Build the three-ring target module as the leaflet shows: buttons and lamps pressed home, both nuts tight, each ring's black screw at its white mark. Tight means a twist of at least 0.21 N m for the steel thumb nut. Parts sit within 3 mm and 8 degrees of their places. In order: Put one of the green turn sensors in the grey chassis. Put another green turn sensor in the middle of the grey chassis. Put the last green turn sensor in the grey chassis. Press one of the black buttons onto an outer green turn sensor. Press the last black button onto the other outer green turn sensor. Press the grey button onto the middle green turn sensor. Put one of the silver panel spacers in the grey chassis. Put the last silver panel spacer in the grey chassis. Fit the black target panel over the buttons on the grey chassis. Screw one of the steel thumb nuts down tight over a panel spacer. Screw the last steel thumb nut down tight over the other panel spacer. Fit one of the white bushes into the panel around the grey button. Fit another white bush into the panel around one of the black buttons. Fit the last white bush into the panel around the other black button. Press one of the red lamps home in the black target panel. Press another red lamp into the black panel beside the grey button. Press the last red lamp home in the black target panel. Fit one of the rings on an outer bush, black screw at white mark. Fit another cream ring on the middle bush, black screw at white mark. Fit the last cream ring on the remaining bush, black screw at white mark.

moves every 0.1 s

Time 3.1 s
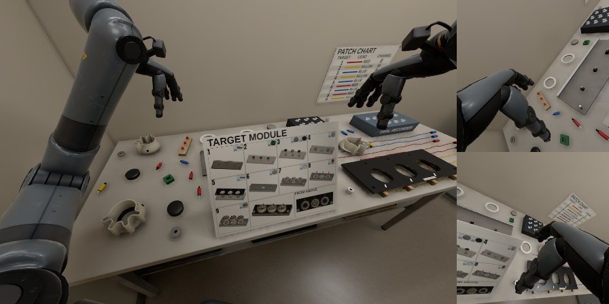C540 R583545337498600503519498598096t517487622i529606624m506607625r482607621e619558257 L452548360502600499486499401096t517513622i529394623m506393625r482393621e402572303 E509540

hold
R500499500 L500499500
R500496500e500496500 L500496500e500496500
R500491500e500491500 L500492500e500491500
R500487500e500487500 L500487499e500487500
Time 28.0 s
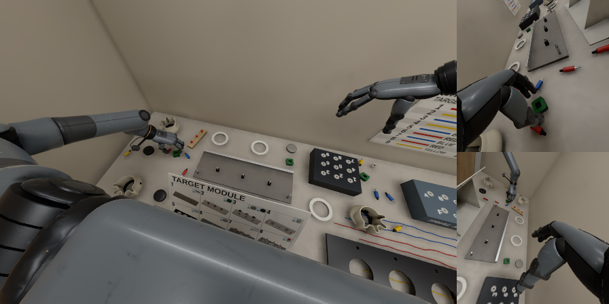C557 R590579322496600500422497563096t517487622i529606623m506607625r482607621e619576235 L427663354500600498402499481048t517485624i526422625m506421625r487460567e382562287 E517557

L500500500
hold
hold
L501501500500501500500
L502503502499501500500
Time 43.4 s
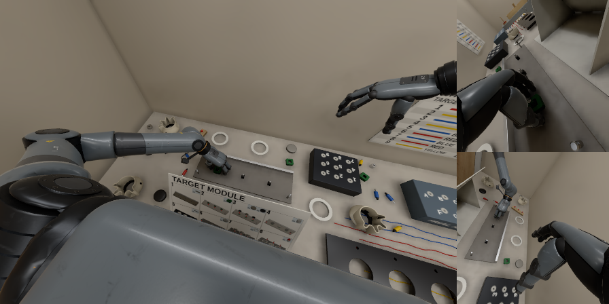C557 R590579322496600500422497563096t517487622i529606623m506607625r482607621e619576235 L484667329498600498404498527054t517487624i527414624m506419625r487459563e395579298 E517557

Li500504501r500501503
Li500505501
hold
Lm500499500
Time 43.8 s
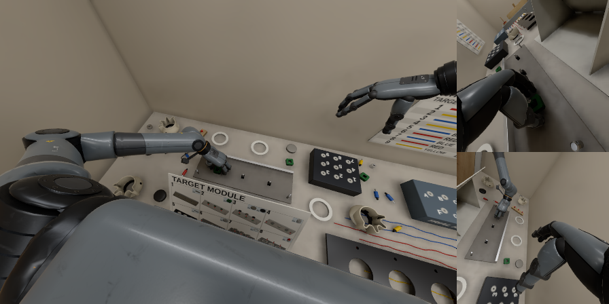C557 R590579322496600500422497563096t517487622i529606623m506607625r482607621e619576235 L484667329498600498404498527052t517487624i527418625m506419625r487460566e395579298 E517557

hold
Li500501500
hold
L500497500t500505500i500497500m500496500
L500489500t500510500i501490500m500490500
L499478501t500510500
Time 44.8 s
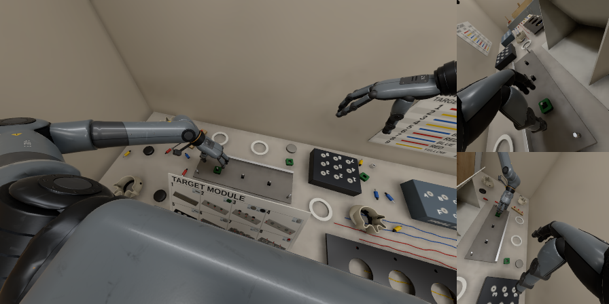C557 R590579322496600500422497563096t517487622i529606623m506607625r482607621e619576235 L480651330498600499403498523073t517498624i528409625m506409625r487460566e389568296 E517557

L469490510499489500500
L463496512500486500500
L460497512500485500500
L459498512500485500500
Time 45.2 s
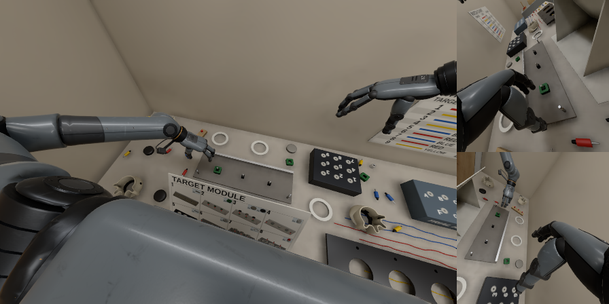C557 R590579322496600500422497563096t517487622i529606623m506607625r482607621e619576235 L463647336499600498400499500073t517498624i528409625m506409625r487460566e383557289 E517557

L459499513500485500500
L460499514500485500500
L460498515500485500500
L459498514500485500500
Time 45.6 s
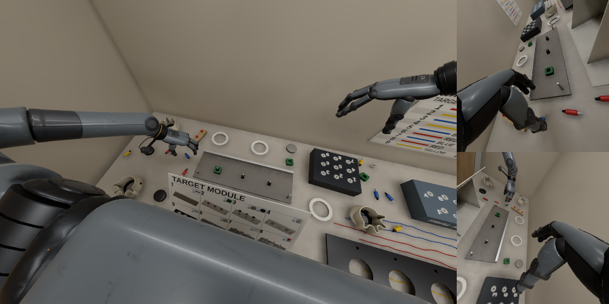C557 R590579322496600500422497563096t517487622i529606623m506607625r482607621e619576235 L445647342499600498403499477073t517498624i528409625m506409625r487460566e380547283 E517557

L460499514500485500500
L461499513500486500500
L461498513500486500500
L461498513500485500500
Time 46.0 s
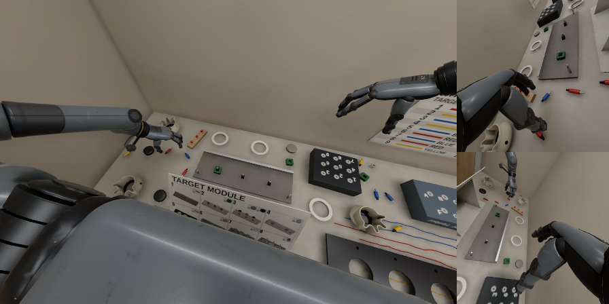C557 R590579322496600500422497563096t517487622i529606623m506607625r482607621e619576235 L427646348500600498410499456073t517498624i528409625m506409625r487460566e379541280 E517557

L460498513500485500500
L460498512499485500500
L461498513499485500500
L461499514500485501500
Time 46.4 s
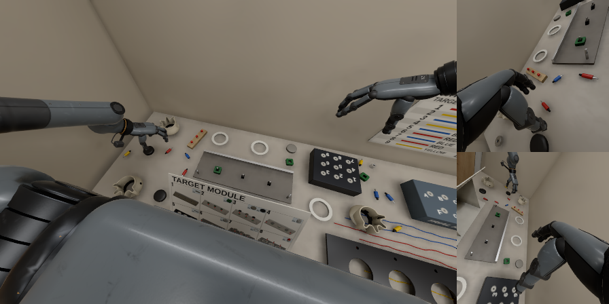C557 R590579322496600500422497563096t517487622i529606623m506607625r482607621e619576235 L410645354501600497423499436073t517498624i528409625m506409625r487460566e379538279 E517557

L460499513500485501500
L462499511500486500500
L467499510500487500500
L473499509500490500500
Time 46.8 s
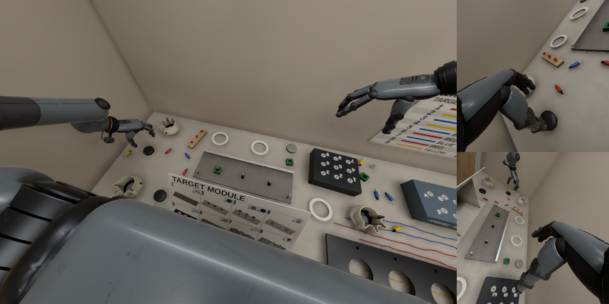C557 R590579322496600500422497563096t517487622i529606623m506607625r482607621e619576235 L396645358502600497436499423073t517498624i528409625m506409625r487460566e379538278 E517557

L480499507500493500500
L487499504500495501500
L494500502
hold
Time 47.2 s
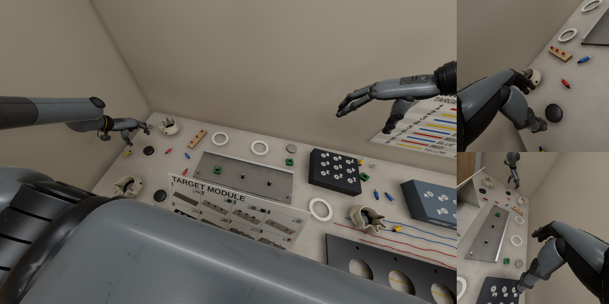C557 R590579322496600500422497563096t517487622i529606623m506607625r482607621e619576235 L389645360501600497443499418073t517498624i528409625m506409625r487460566e379538279 E517557

hold
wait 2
Rr501487502
Rr503461495
Rr505439469
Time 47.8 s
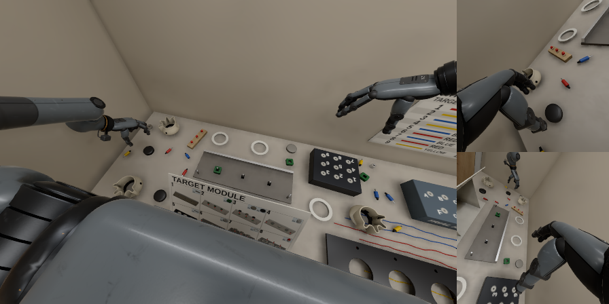C557 R590579322496600500422497563096t517487622i529606623m506607625r485579620e619576235 L390645360501600497442499418073t517498624i528409625m506409625r487460566e379539279 E517557

Rr504448451
Rr501474456
Rr500494477
Rr500498492
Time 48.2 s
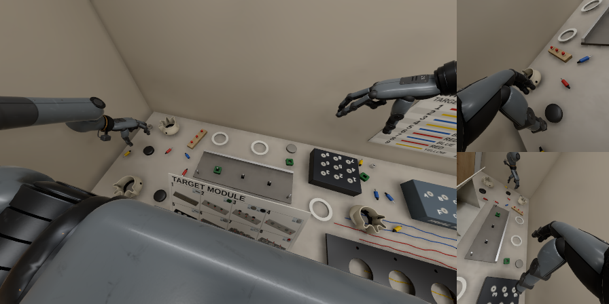C557 R590579322496600500422497563096t517487622i529606623m506607625r487540571e619576235 L390645360501600497442499418073t517498624i528409625m506409625r487460566e379539279 E517557

Rr500500495
R499501501r500501496
R497506504500498501500
R493514509500495502500e499500506
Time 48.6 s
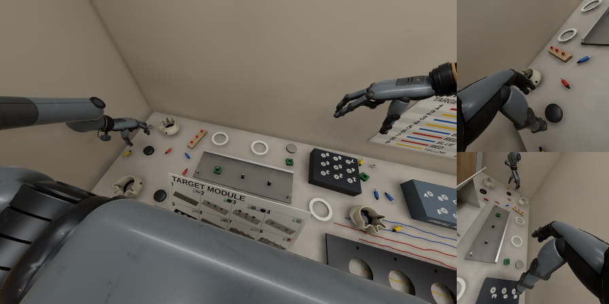C557 R590581323496600500422497562096t517487622i529606623m506607625r487540567e619576235 L390645360501600497442499418073t517498624i528409625m506409625r487460566e379539279 E517557

R488522514499492503500e498499509
R485530518499489503500e497500513
R481538521500488504500e496501516
R479545521500488504500e494501517
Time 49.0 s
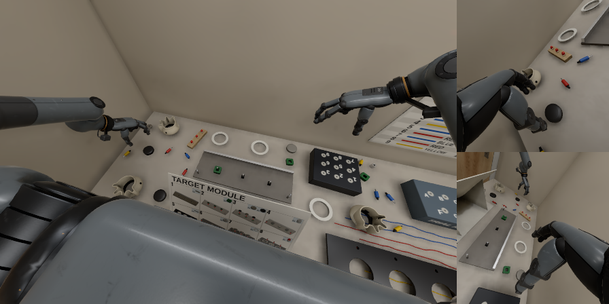C557 R582596331490599497412493547096t517487622i529606623m506607625r487540567e618576241 L390644360501600497442499418073t517498624i528409625m506409625r487460566e379538278 E517557

R478551520500487504500e493500519
R479555517501487503500e493498520
R482558514502488501500e493498519
R487558511502490499500e493497519
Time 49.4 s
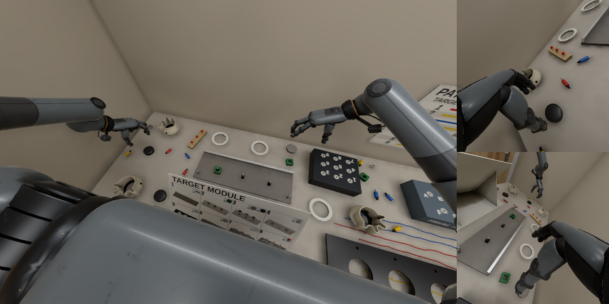C557 R575618338488599495406490531096t517487622i529606623m506607625r487540567e614576250 L390645360501600497442499418073t517498624i528409625m506409625r487460566e379539278 E517557

R492555508502491498500e493497517
R497550505502492497500e493497516
R502543502503493496500e494497513
R505535500503494495500e496496510
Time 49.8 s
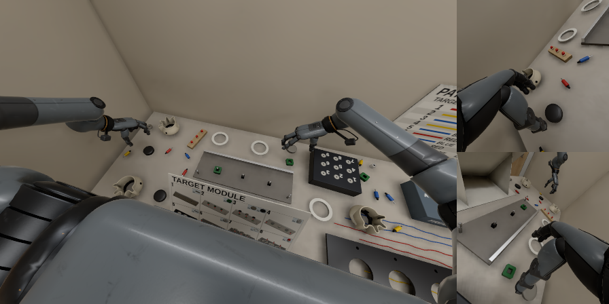C557 R574642340494600497402494518096t517487622i529606623m506607625r487540567e611574257 L390645360501600497442499418073t517498624i528409625m506409625r487460566e379539278 E517557

R505526500502496496500e497497508
R504515500501498497500
R502507500
hold
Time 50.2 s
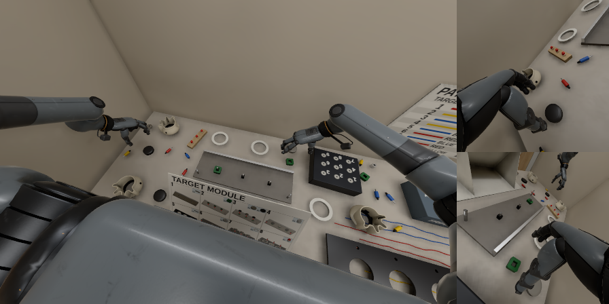C557 R575648341497600498401498515096t517487622i529606623m506607625r487540567e610574260 L390644360501600497442499418073t517498624i528409625m506409625r487460566e379538278 E517557

hold
hold
R501506499t500505502i499495501m500494500
R501514500t500511502i499489501m500489500
R500523500501499500500t500511502i499489501m500488500e493508505
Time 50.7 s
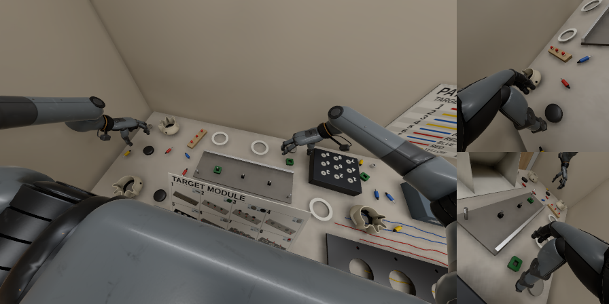C557 R575650341497600498401498515092t517492623i528600625m506601625r487540567e609575260 L390644360501600497442499418073t517498624i528409625m506409625r487460566e379538279 E517557

R500528500t500511500i499488500m500488500
R500527499t500510500i499488500m500488500
R499522499500500500500t500510500i499489500m500488500
R500516500t500510500i500496500m500495500
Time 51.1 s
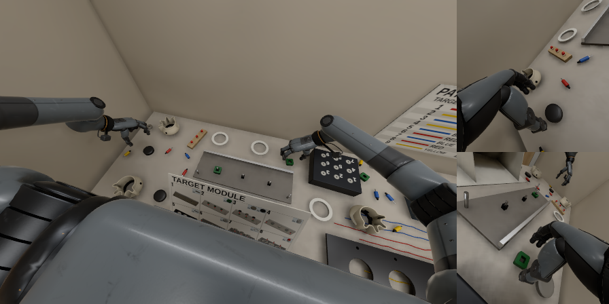C557 R575662340497600498401497514064t517505624i527585625m506586625r487540567e605580262 L390645360501600497442499418073t517498624i528409625m506409625r487460566e379538278 E517557

R501511500t500504500i500496500m500495500
R500506500t500503500
Ri500499500m500498500
Rt500513499i500494500m500494499r500500498
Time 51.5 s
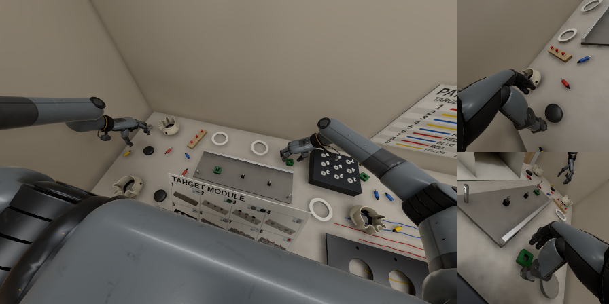C557 R575665341497600498401498514055t517511624i527582625m506582625r487540567e603582263 L390645360501600497442499418073t517498624i528409625m506409625r487460566e379538278 E517557

Rt500499500i500499500m500499500r500500499
Rt500509499i500495499m500495499r500500498
R500501499t500496500i500502500m500502501r500500501
R500504499m500502500
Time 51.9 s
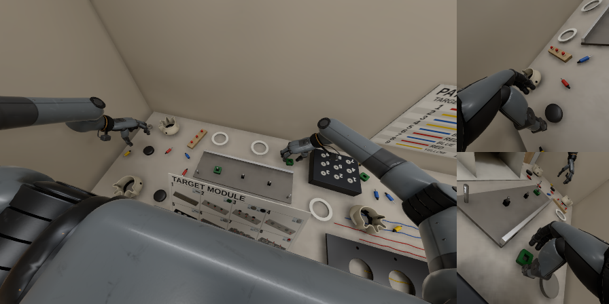C557 R575666340497600498401498514044t517517623i526578624m506578624r487540565e604582263 L390645360501600497442499418073t517498624i528409625m506409625r487460566e379538278 E517557

R500507500
R499508501
R499508500
R500506500
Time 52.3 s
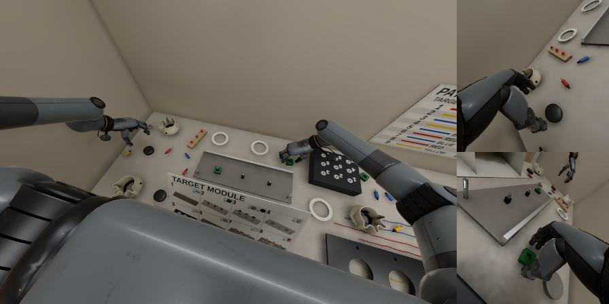C557 R575669340497600498401498514051t517513624i527580625m506581624r487540567e602584264 L390645360501600497442499418073t517498624i528409625m506409625r487460566e379538278 E517557

R500505500
R499503500
R500502499
hold
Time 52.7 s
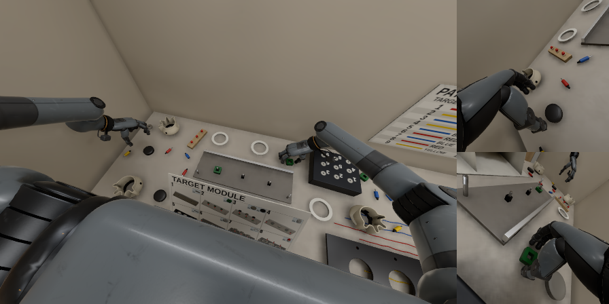C557 R575671340497600498401498514051t517513624i527580625m506581624r487540567e601584264 L390645360501600497442499418073t517498624i528409625m506409625r487460566e379538278 E517557

R500500500
hold
Rt500503500i500497500m500498500
Rt500505500i500495500m500495500
Rt500505500
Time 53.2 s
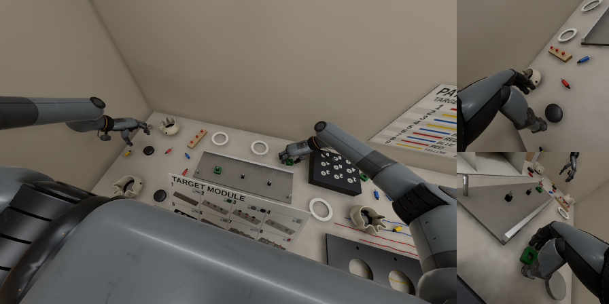C557 R575671340497600498401498514045t517516624i526577625m506578624r487540567e601584264 L390645360501600497442499418073t517498624i528409625m506409625r487460566e379538278 E517557

Rt500505500i499495500m500495500
Rt500504500i499494500m500495500
Rt500504500i499494500
Rt500504500i499494500m500496500
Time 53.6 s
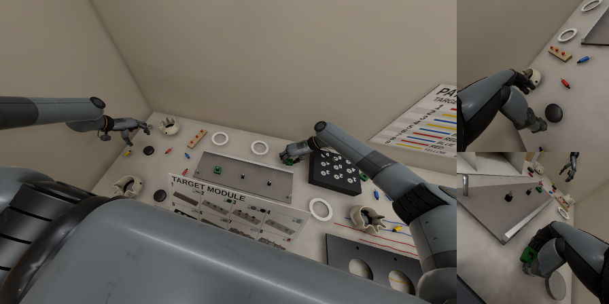C557 R575671340497600498401498514034t517521624i526570625m506572624r487540567e601584264 L390645360501600497442499418073t517498624i528409625m506409625r487460566e379538278 E517557

Rt500504500i499494500m500496500
Rt500499500i500499500m500496501
Rm500496500
Rt500504499i500496499m500499500
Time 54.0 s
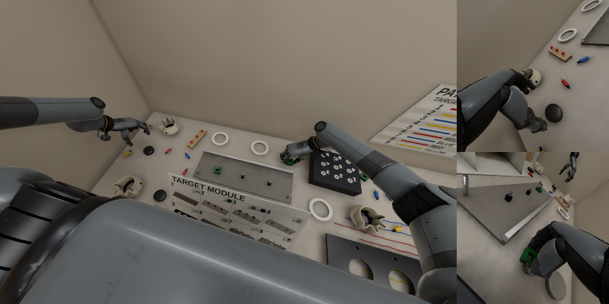C557 R575671340497600498401498514033t517520624i526569625m506568625r487540567e601584264 L390645360501600497442499418073t517498624i528409625m506409625r487460566e379538279 E517557

Rt501514497i499492498m500497498r500500498
Rt501521495i499489497m500494497r500500497
Rt502522495i499488497m500492497
Rr500500497
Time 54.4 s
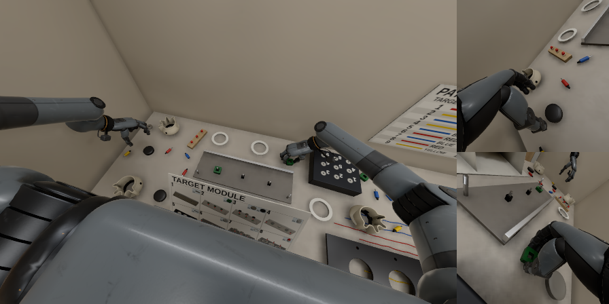C557 R575671340497600498401498514029t516523623i525568625m506568624r487540564e601584264 L390645360501600497442499418073t517498624i528409625m506409625r487460566e379538278 E517557

Rt503520495r500500497
hold
Rr500500497
hold
R500499500
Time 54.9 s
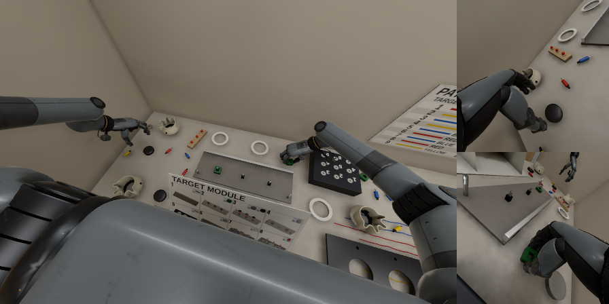C557 R575671340497600498401498514029t516523623i525568625m506568624r487541560e601584264 L390645360501600497442499418073t517498624i528409625m506409625r487460566e379538278 E517557

R500491500r500501497
R500482500
R499473500e512485496
R497467499
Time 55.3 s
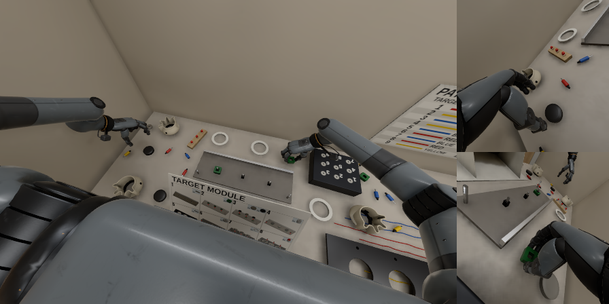C557 R574664340498600498401498514029t516523623i525568625m506569624r487541557e604581262 L390645360501600497442499418073t517498624i528409625m506409625r487460566e379539278 E517557

R490470496r500501499
R483479493499501501500
R475487490499502501500
R468494488500503500500
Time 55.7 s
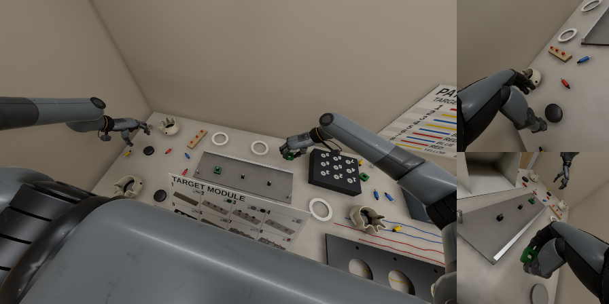C557 R567654338497600498401497516029t516523623i525568625m506568624r486542556e609577259 L390645360501600497442499418073t517498624i528409625m506409625r487460566e379539279 E517557

R464498487500503500500e505498495
R463499486500503500500
R463499487500503500500
R462499487500503501500
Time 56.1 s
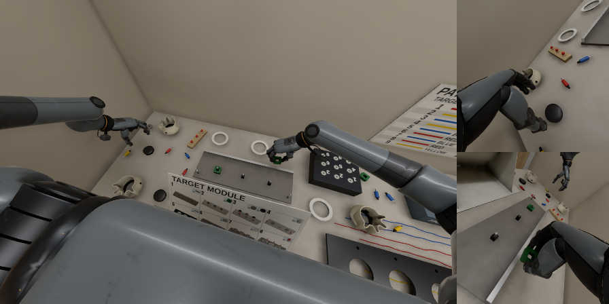C557 R551652332498600498402498520029t516523623i525568625m506568624r486542556e611576257 L390644360501600497442499418073t517498624i528409625m506409625r487460566e379538279 E517557

R462499487500503501500
R462499487500503500500
R462499487500503500500e495502505
R462499487500503500500
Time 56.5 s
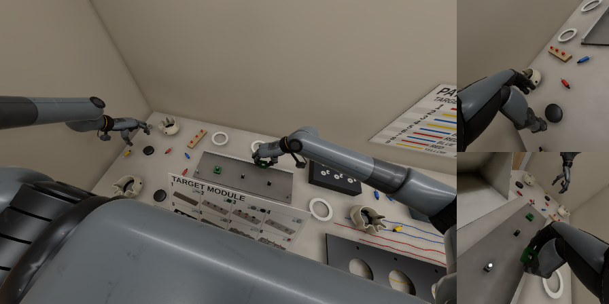C557 R534652326497600498403498525029t516523623i525568625m506568624r486542556e609578258 L390645360501600497442499418073t517498624i528409625m506409625r487460566e379538279 E517557

R463499487500503501500
R464499486500502501500
R469500488501502500500
R476501491501502500500
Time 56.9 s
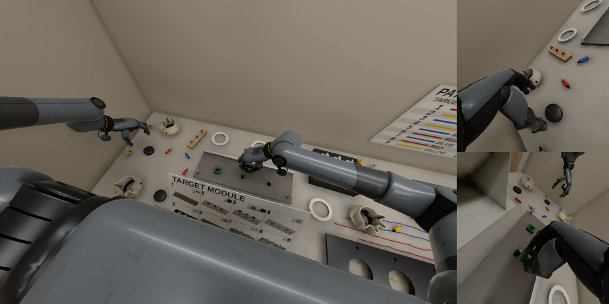C557 R519652321497600498404498529029t516523623i525568625m506568624r486542556e606582260 L390645360501600497442499418073t517498624i528409625m506409625r487460566e379539279 E517557

R484503494
R493505497
R497504499
hold
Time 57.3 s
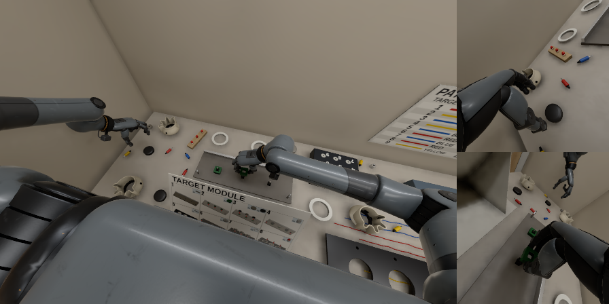C557 R514654319497600498405497530029t516523623i525568625m506568624r486542556e604584261 L390645360501600497442499418073t517498624i528409625m506409625r487460566e379539279 E517557

R501500500
R501500500500501500500
hold
hold
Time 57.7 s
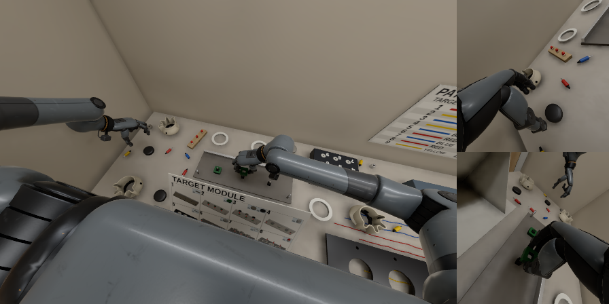C557 R514654319497600499405497530029t516523623i525568625m506568624r486542556e604584261 L390645360501600497442499418073t517498624i528409625m506409625r487460566e379539279 E517557

Rt504520495
R500502499
R499504498500501500500
R499506498
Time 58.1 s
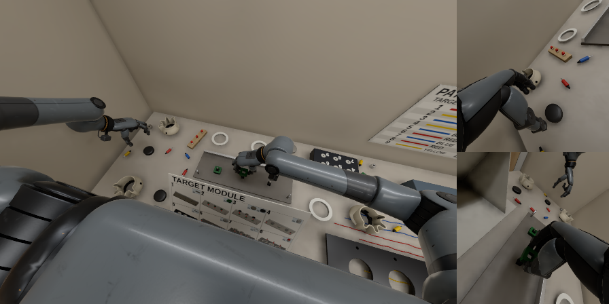C557 R514655319496600499405497531029t518523623i525568625m506568624r486542556e604585260 L390645360501600497442499418073t517498624i528409625m506409625r487460566e379539279 E517557

R500506499
R500506500
R500505501
R500505500
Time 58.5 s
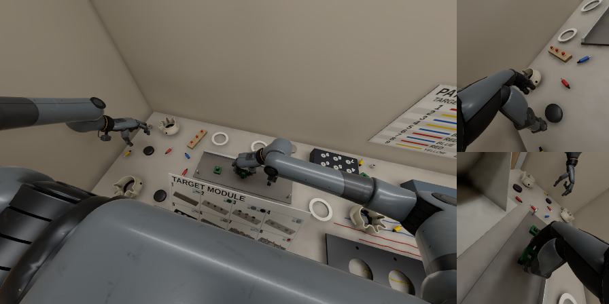C557 R514658319497600499405497531029t518523623i525568625m506568624r486542556e603586260 L390645360501600497442499418073t517498624i528409625m506409625r487460566e379539278 E517557

R500505499
R500505499
R500505500
R500506500
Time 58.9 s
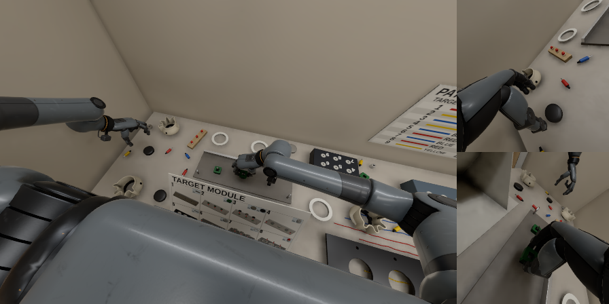C557 R514660319497600499405497531029t518523623i525568625m506568624r486542556e602587260 L390645360501600497442499418073t517498624i528409625m506409625r487460566e379539279 E517557

R500506500
R500505500
R500505500t502520495
R501504500
